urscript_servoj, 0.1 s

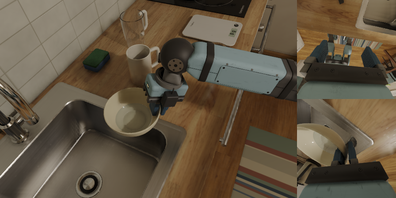R joints 46 68 -38 91 83 -84 64, 606 -556 1003, 22 20 -95, -72 -63 -30, 13. L joints 97 9 -71 85 -85 110 -101, 557 -36 1231, 0 0 -100, 0 -100 0, 94. Torso joints 296. Camera 433 -235 1486, 33 -54 -77, -89 -45 -7
servoj([0.7981, 1.1952, -0.6680, 1.5965, 1.4465, -1.4665, 1.1135]) # right
rq_move(219) # right
servoj([1.6846, 0.1484, -1.2442, 1.4893, -1.4804, 1.9212, -1.7646]) # left
rq_move(0) # left
set_torso([0.296])

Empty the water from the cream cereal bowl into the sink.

servoj([0.8645, 1.0999, -0.7034, 1.5712, 1.3907, -1.4879, 1.1615]) # right
rq_move(255) # right
servoj([1.6857, 0.1491, -1.2427, 1.4907, -1.4790, 1.9220, -1.7634]) # left
